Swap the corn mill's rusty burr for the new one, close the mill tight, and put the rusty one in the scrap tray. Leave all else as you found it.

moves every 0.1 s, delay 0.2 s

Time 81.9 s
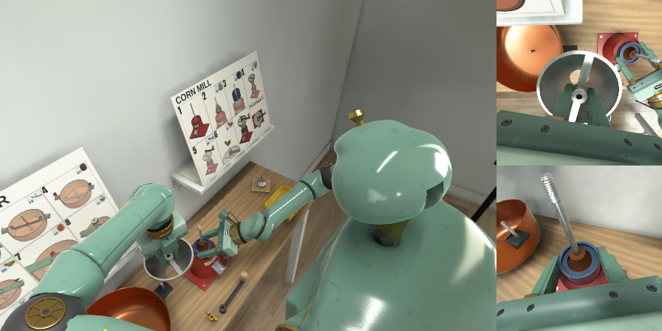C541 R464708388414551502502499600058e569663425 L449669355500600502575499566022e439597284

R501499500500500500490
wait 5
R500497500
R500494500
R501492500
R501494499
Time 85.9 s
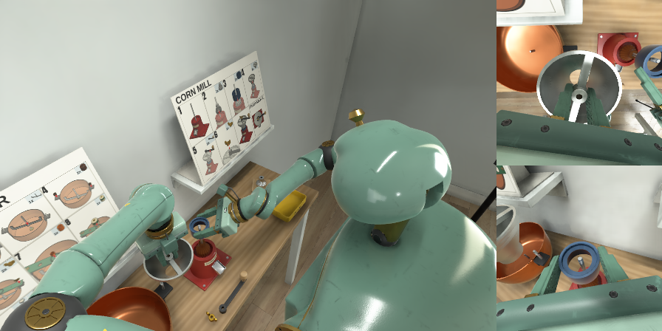C541 R464680387414551502502499600059e567647432 L449669355500600502575499566022e439597284

R521491514
R526497517
R528500518
R527504518
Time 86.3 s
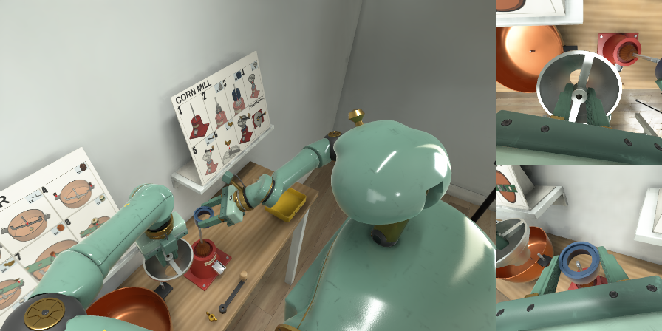C541 R469672391414551502502499600059e572642436 L449669355500600502575499566022e439597284

R525509518
R521514519
R519519519
R518521520
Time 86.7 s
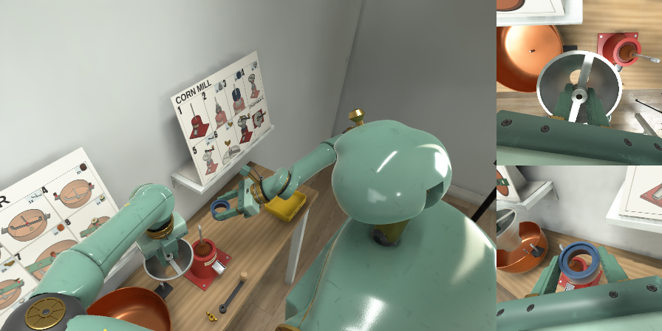C541 R481674399414551502502499600059e587640439 L449669355500600502575499566022e439597284

R517521520
R517521520
R517521519
R514524516
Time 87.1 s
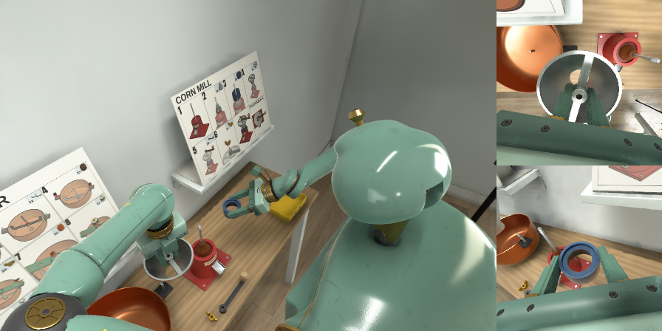C541 R488683408414551502502499600059e598641439 L449669355500600502575499566022e439597284

R510526512
R505529506
R502531502
R500533500
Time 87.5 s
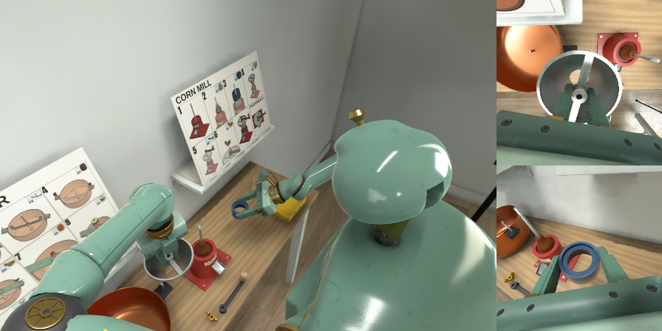C541 R494693415414551502502499600059e605644437 L449669355500600502575499566022e439597284

R500533499
R501533499
R501533500
R501532499
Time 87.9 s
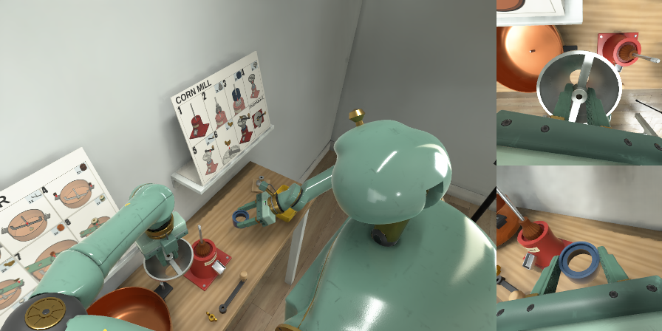C541 R494708416414551502502499600059e604653434 L449669355500600502575499566022e439597284

R501530499
R501524499
R500518499
R500511499
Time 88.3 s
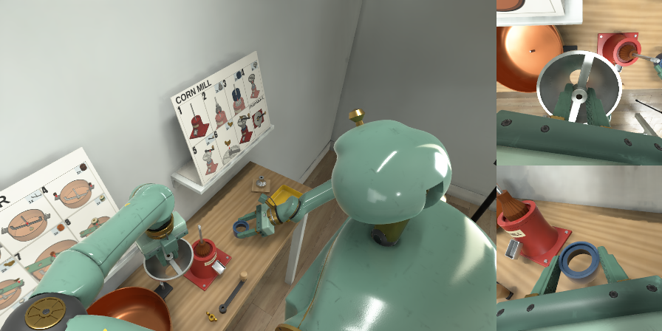C541 R494723416414551502502499600059e603662428 L449669355500600502575499566022e439597284

R501507499
R501503499
R500501499
R500502500
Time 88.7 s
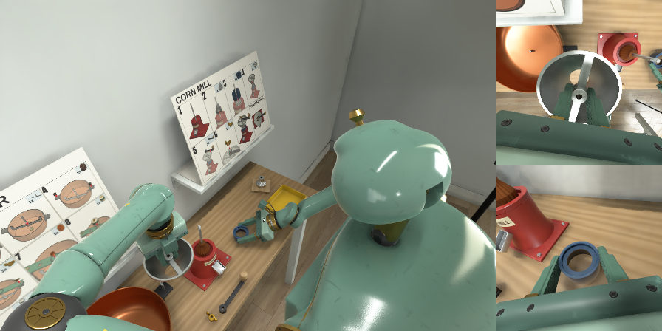C541 R494729415414551502502499600059e603667425 L449669355500600502575499566022e439597284

R501503500
R501504500
R501504500
R501503499
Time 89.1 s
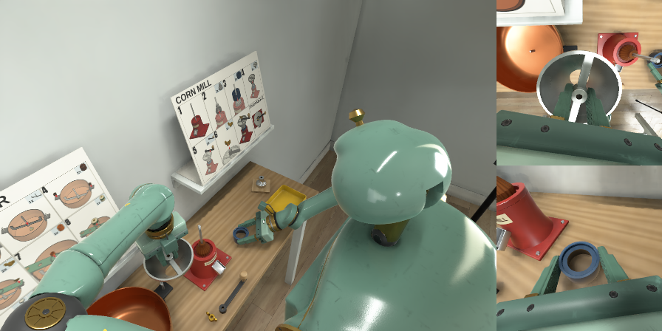C541 R494730415414551502502499600059e603668425 L449669355500600502575499566022e439597284

hold
R501502499
hold
hold
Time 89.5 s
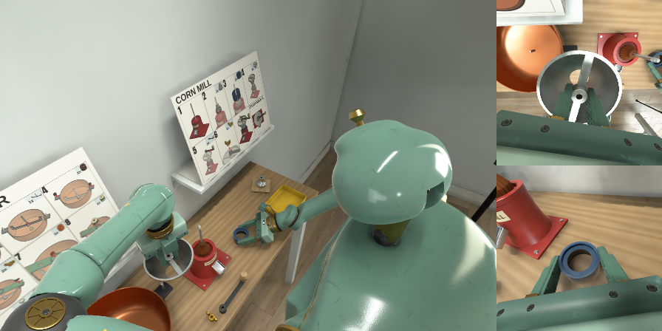C541 R494731415414551502502499600059e603669424 L449669355500600502575499566022e439597284

R501501499
R501500499499500500517
hold
hold
R500499500
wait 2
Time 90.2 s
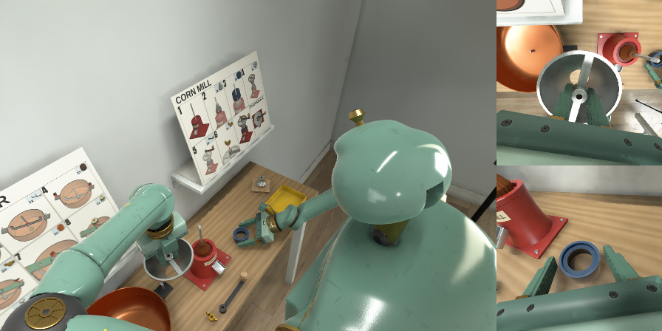C541 R494731415414551502502500600076e603669424 L449669355500600502575499566022e439597284

hold
R501498499
R501496499
R501493500
R501491500
R501487500
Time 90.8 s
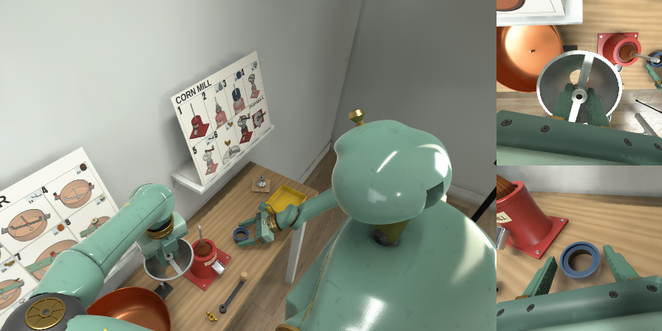C541 R495731415414551502502500600076e603668424 L449669355500600502575499566022e439597284

R501483500
R502479501
R502476500
R501475498
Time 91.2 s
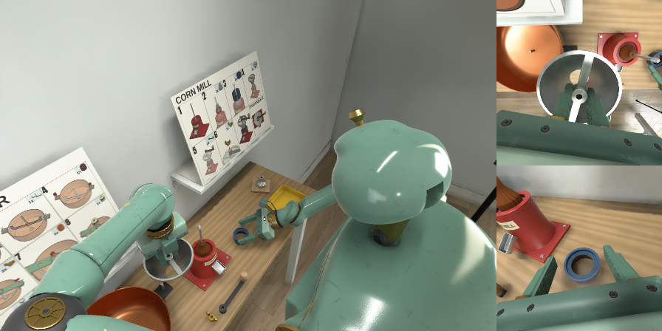C541 R495725415414551502502500600076e604664427 L449669355500600502575499566022e439597284

R499475495500500500496
R495477491
R491479487500500500496
R489479484
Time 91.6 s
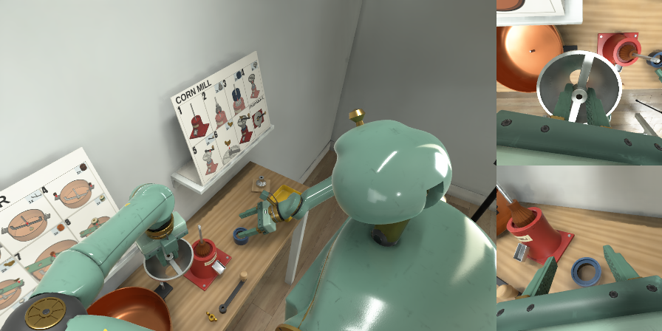C541 R495715415414551502502500600072e605657431 L449669355500600502575499566022e439597284

R489480483500499500496
R489480484
R489481484500500500496
R488482484e487502499
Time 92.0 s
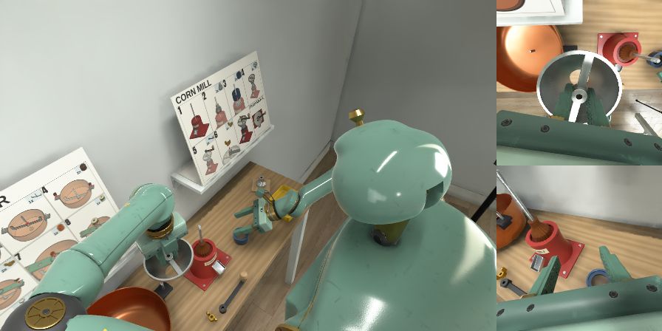C541 R491706408414551502502500600064e600654434 L449669355500600502575499566022e439597284

R488484484500500500494
R487489481
R484493479500500501495
R483495479
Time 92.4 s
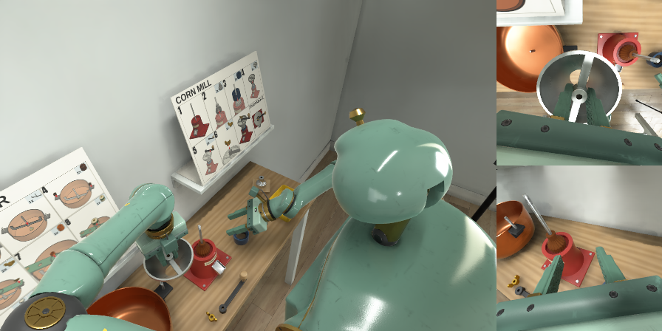C541 R486698402414551502502500600054e594654434 L449669355500600502575499566022e439597284

R484497479500500500495
R484499481
R483502485
R482506491
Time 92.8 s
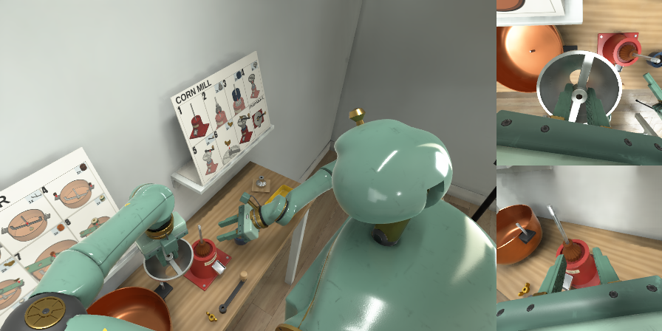C541 R478696392414551502502500600044e585658431 L449669355500600502575499566022e439597284

R481509495500500500497
R483509498500500500507
R486508500
R490507500
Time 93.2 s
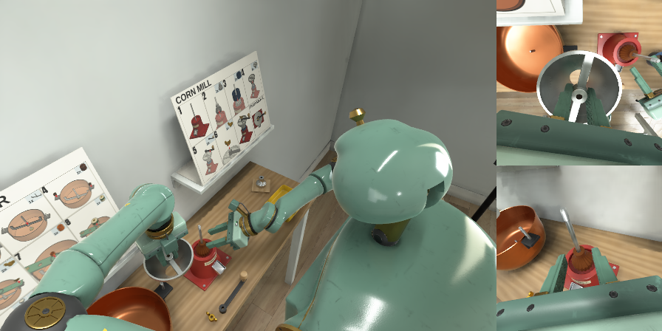C541 R470699388414551502502500600041e576662428 L449669355500600502575499566022e439597284

R492506500
R495504500
R497502499
hold
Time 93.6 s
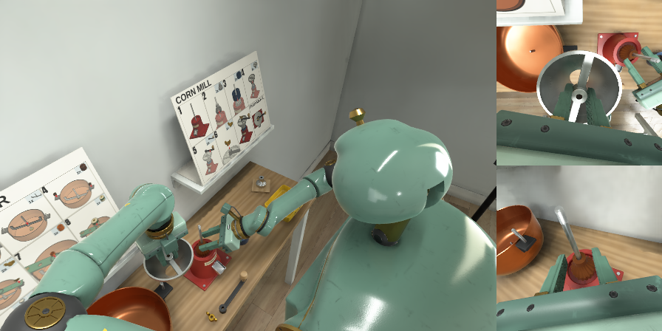C541 R465702388414551502502500600041e572663425 L449669355500600502575499566022e439597284

R500499500
R500499500
hold
hold
hold
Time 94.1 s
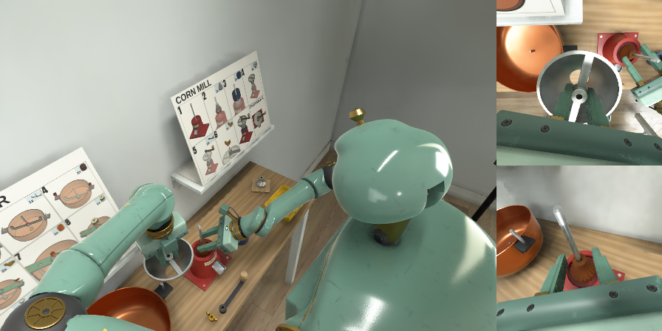C541 R464703388414551502502500600041e571663425 L449669355500600502575499566022e439597284

R501499500501500500460
hold
hold
hold
hold
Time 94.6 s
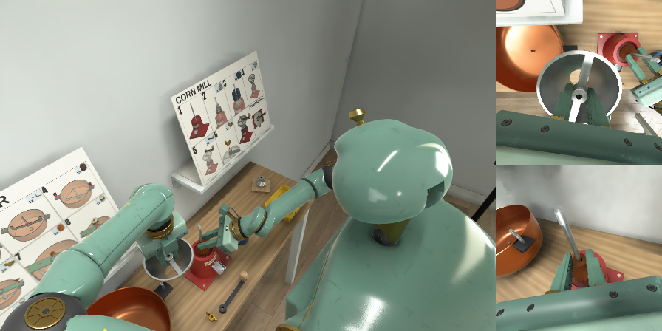C541 R464703388414551502502499600021e571663425 L449669355500600502575499566022e439597284

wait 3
R500500500
hold
hold
R500499500
R500498500
R500495500
R500493500
R500494500
R501496501
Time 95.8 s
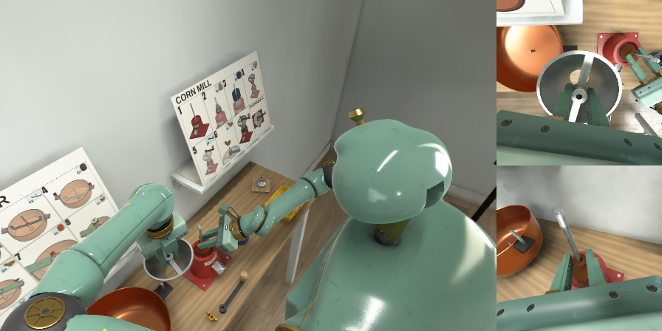C541 R464702388414551502502499600021e571663425 L449669355500600502575499566022e439597284

hold
hold
R500497500
R500495500
R501491500
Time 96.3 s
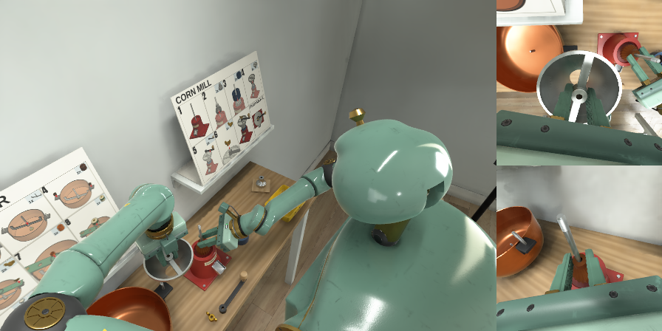C541 R464701388414551502502499600021e571662426 L449669355500600502575499566022e439597284

R501488500
R501486500
R501486500
R500486500
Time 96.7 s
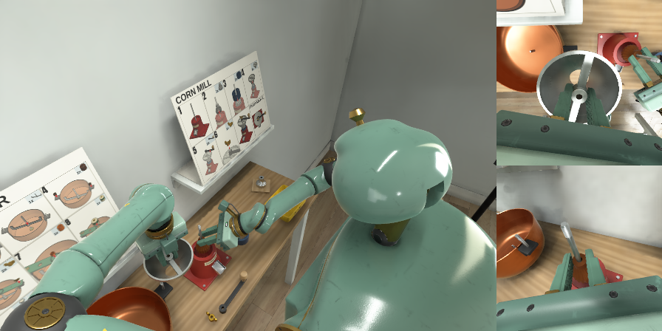C541 R464698388414551502502499600021e570661427 L449669355500600502575499566022e439597284

R500486500
R500485500
R500487500
R500490500
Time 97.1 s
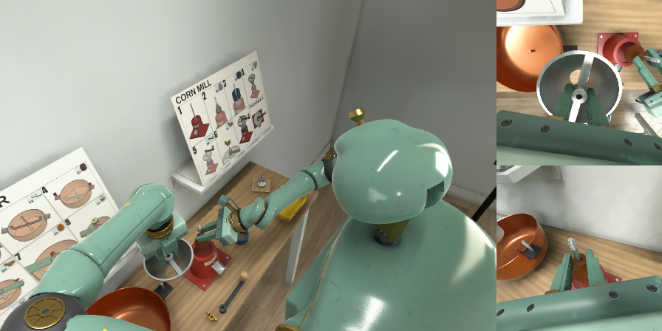C541 R464692388414551502502499600021e570658428 L449669355500600502575499566022e439597284

R501494500
hold
hold
R500497500
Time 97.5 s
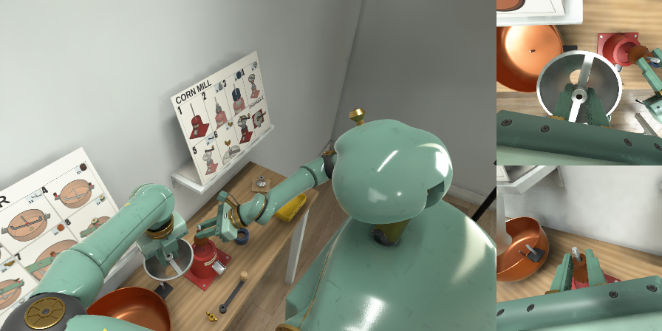C541 R464688388414551502502499600021e569656429 L449669355500600502575499566022e439597284

R500494500
R500490500
R500487500
R500483501
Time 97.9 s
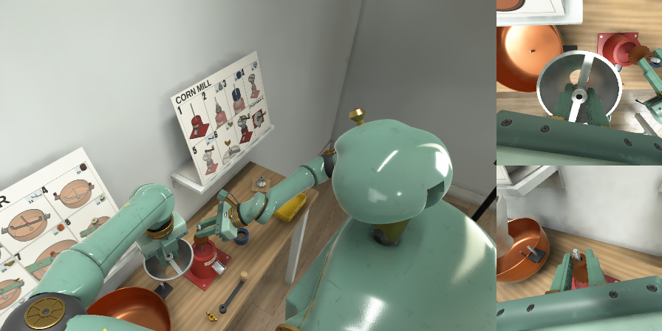C541 R464687388414551502502499600021e569655429 L449669355500600502575499566022e439597284

R501481501
R501480501
R501480501
R500479501
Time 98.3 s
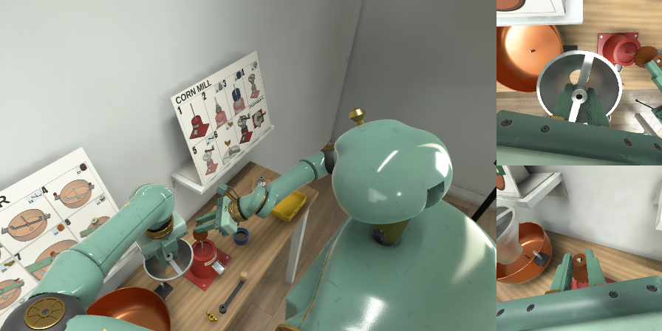C541 R464680388414551502502499600021e568651431 L449669355500600502575499566022e439597284

R500480500
R500482500
R501486500
R501489500
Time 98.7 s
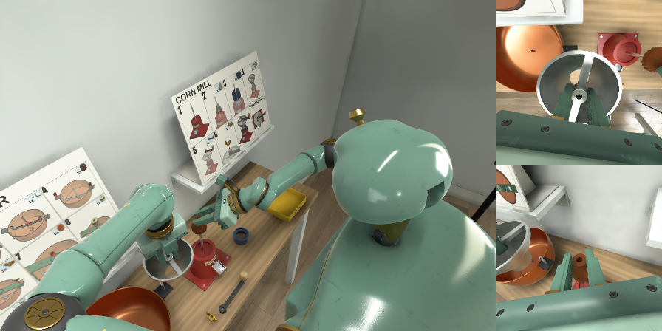C541 R464672388414551502502499600021e567647432 L449669355500600502575499566022e439597284

R500492501
hold
R501498499
hold
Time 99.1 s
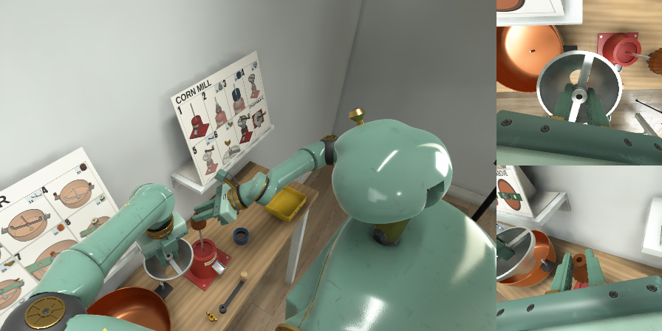C541 R464668389414551502502499600021e566644433 L449669355500600502575499566022e439597284

hold
R503498500
R505497502
R510497505500501501500
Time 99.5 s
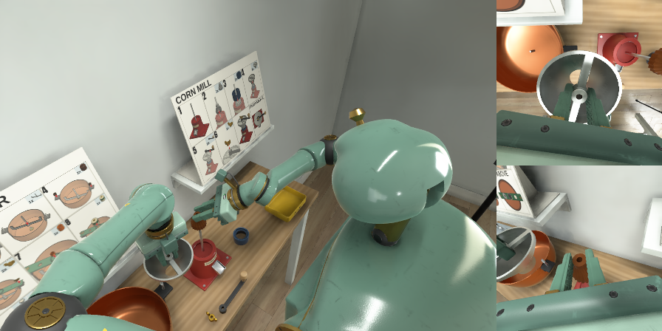C541 R464668388414551502502499600021e566644433 L449669355500600502575499566022e439597284

R514498508500502501500
R519499511500503500500
R523500515500503500500
R526503519500503500500
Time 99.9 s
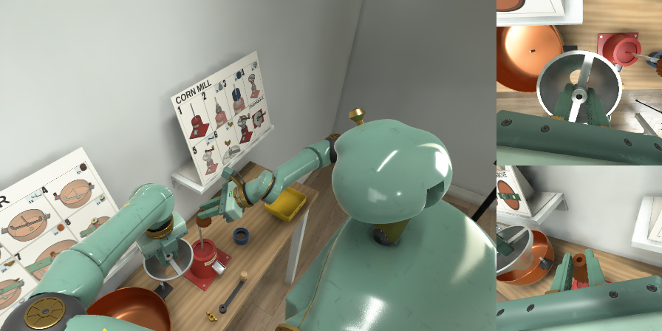C541 R469668391414551504504499600021e570644435 L449669355500600502575499566022e439597284

R529505523500504500500
R531506524500505500500
R532506524500505500500
R531508523500504500500
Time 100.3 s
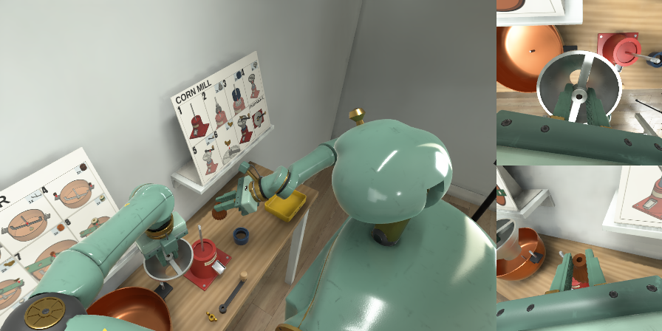C541 R480669400414551509510499600021e583643438 L449669355500600502575499566022e439597284

R530509523500505500500
R528512525500506500500
R526514525500506500500
R524515526500506500500
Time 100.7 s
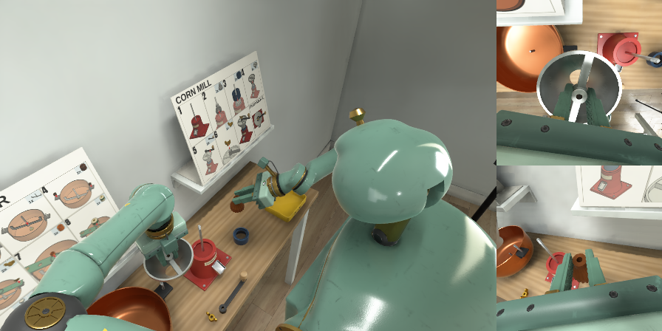C541 R493674410415551515517500599021e600642438 L449669355500600502575499566022e439597284

R524515526500506500500
R524515526500506500500
R525516525500506500500
R526516525501506500500
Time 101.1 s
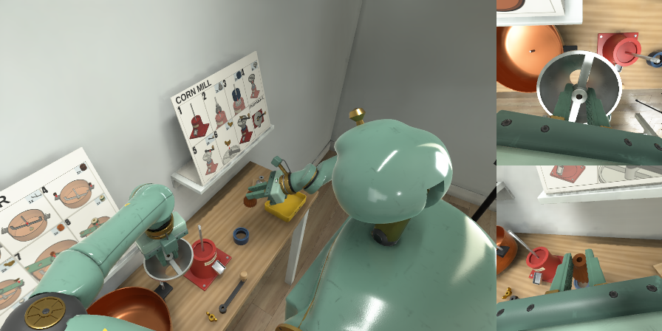C541 R504681422417551522526500597021e614640436 L449669355500600502575499566022e439597284

R526515525501506500500
R526515525500506500500
R526515525500506500500
R526515525500506500500
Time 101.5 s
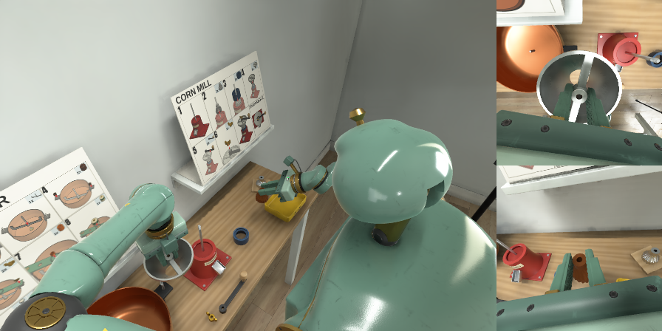C541 R515688433419551530534499594021e624637433 L449669355500600502575499566022e439597284

R526516525500506500500
R526516525500506500500
R526516525500506500500
R524518523501506500500
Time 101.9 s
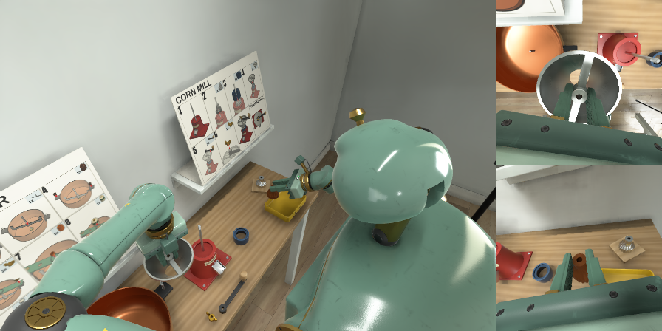C541 R526695444422551537542500591021e631634430 L449669355500600502575499566022e439597284

R522521520501505500500
R518526516500504500500
R514530513500503500500
R509529508500502500500
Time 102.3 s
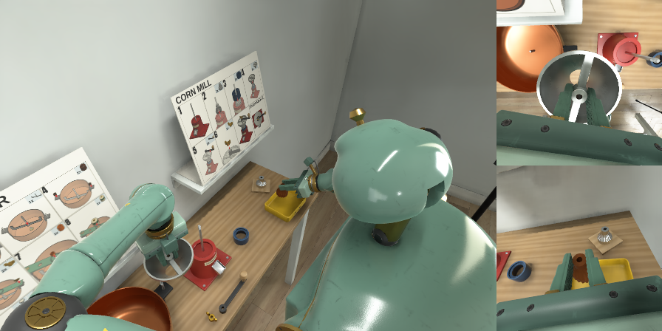C541 R536704454425551543549499587021e634634429 L449669355500600502575499566022e439597284

R505526503
R503522501500501500500
R502518500
R501512499
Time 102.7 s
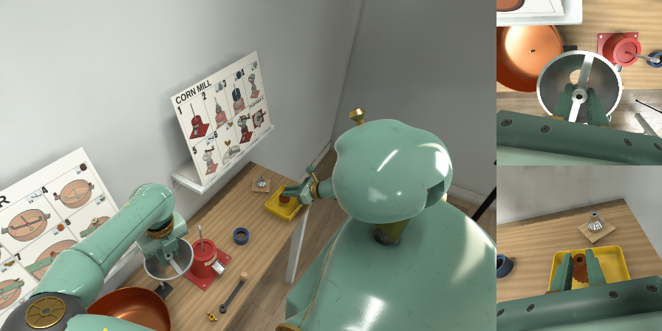C541 R539717457426551544551500586021e632640428 L449669355500600502575499566022e439597284

R501507499
R500503500
R500501500
R500502499
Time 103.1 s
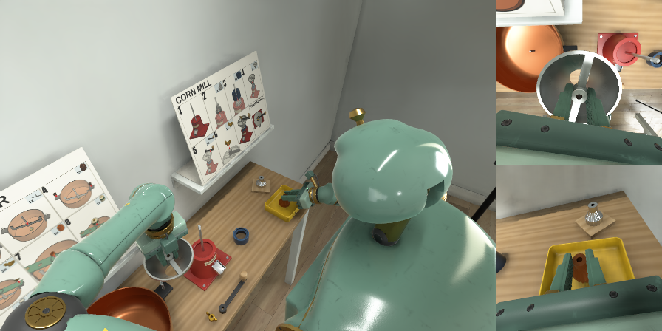C541 R539722457426551545552500586021e630644428 L449669355500600502575499566022e439597284

R500505499
R500505499
R501504499
R501503499
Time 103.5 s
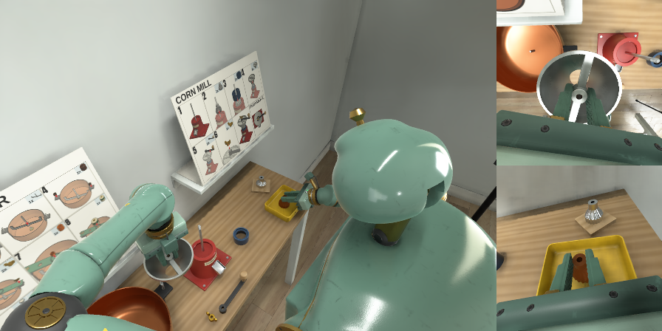C541 R539724457426551545552500586021e630646427 L449669355500600502575499566022e439597284

hold
R501503500 L500499500
hold
hold
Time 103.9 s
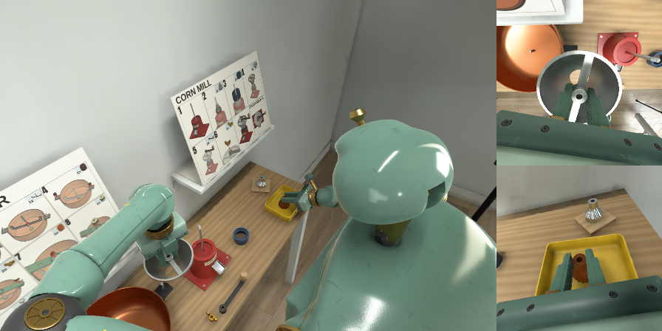C541 R539725457426550545552499585021e629647427 L449669354500600502575499566022e439597284

hold
R501501499
R501500499499500499523
hold
R501500499500500500500
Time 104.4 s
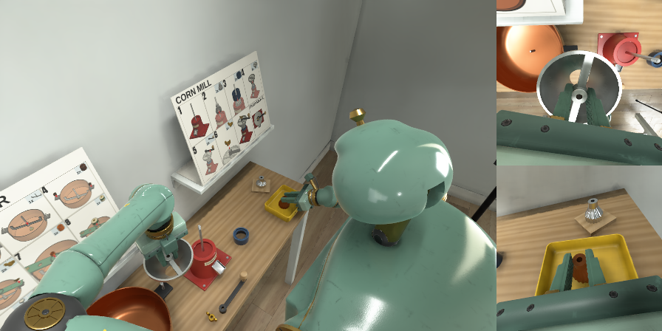C541 R539725457426551545552499586021e629647427 L449669355500600502575499566022e439597284

hold
R500499500
hold
hold
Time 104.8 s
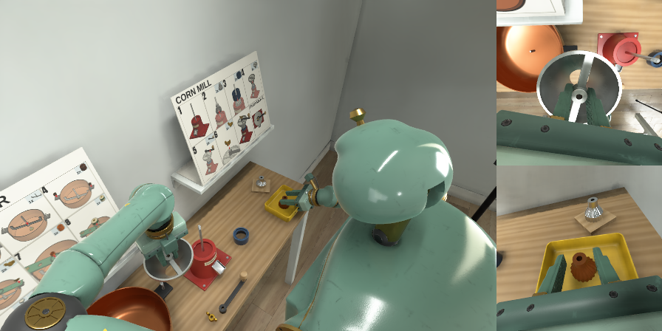C541 R539725457427551545552499586044e629647427 L449669355500600502575499566022e439597284

hold
R500497500
R500495500
R501490499
R501485500
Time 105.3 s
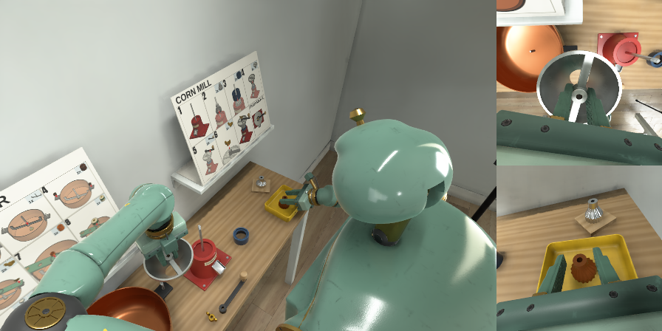C541 R539724457427551545552499586044e629646427 L449669355500600502575499566022e439597284

R500482501
R498482503
R494487509
R490494516
